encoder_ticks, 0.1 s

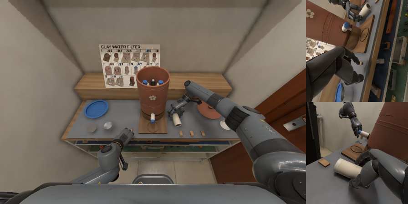R joints 52 36 -58 52 117 -86 -82, 529 -166 45, -36 9 -93, -18 97 16, 52, tips 16 12 124, 27 81 125, 6 81 125, -13 40 66. L joints -17 55 -52 130 -34 -52 41, 365 165 63, 34 30 -89, -81 58 -11, 20, tips 17 -21 124, 26 -72 125, 6 -44 74, -13 -40 66. Torso joints 735. Base. Head 0 50. Camera 127 0 686, 64 0 -77, 0 -100 0
2643,2459,1387,2635,3383,1067,1111,52,16,12,124,27,81,125,6,81,125,-13,40,66,1859,2669,1454,3531,1660,1459,2509,20,17,-21,124,26,-72,125,6,-44,74,-13,-40,66,735,0,0,2048,2048,2617

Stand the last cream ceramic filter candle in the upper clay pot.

2643,2458,1387,2634,3383,1067,1110,44,16,16,124,27,76,125,6,75,125,-13,41,66,1859,2669,1454,3531,1660,1459,2509,20,17,-21,124,26,-72,125,6,-44,74,-13,-41,66,735,0,0,2048,2050,2617
